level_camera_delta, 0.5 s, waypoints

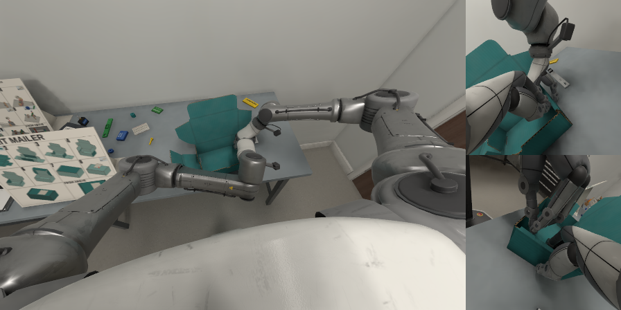R 59 654 445, 0 100 0, -94 0 -34, 8, tips 17 40 134, 25 65 136, 7 65 135, -12 64 131. L 61 592 376, 0 97 24, 11 23 -97, 0, tips 19 -51 132, 25 -58 136, 5 -48 131, -11 -55 132. Base. Head -13 58. Camera 683, 0 85 53, 100 0 0

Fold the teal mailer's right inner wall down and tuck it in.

R500502502500500500497t500499500i500496500m499497500r501501501 L500493501497500503500t500492497i498512496m501499501r500500500 B500500500
